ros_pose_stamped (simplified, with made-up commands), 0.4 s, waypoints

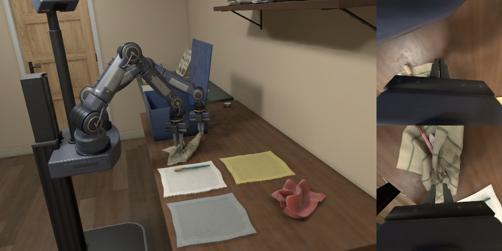R 466 -94 67, 0 0 -100, 85 -53 0, 17. L 623 69 47, 0 -1 -100, 92 -40 1, 2. Base. Camera 247 -1635 711, 17 93 -33, 98 -20 -8
right_pose: {position: {x: 0.4665, y: -0.0935, z: 0.0670}, orientation: {x: -0.874, y: -0.487, z: 0.000, w: 0.001}}
right_gripper: {position: 0.0174}
left_pose: {position: {x: 0.6227, y: 0.0695, z: 0.0474}, orientation: {x: 0.837, y: 0.548, z: 0.000, w: 0.004}}
left_gripper: {position: 0.0022}
base: {forward: 0.0000, left: 0.0000, turn_left: 0.000}

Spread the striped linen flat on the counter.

right_pose: {position: {x: 0.4655, y: -0.0899, z: 0.0556}, orientation: {x: -0.841, y: -0.541, z: 0.001, w: 0.002}}
right_gripper: {position: 0.0144}
left_pose: {position: {x: 0.6228, y: 0.0695, z: 0.0474}, orientation: {x: 0.836, y: 0.548, z: 0.002, w: -0.001}}
left_gripper: {position: 0.0029}
base: {forward: -0.0002, left: 0.0002, turn_left: -0.001}
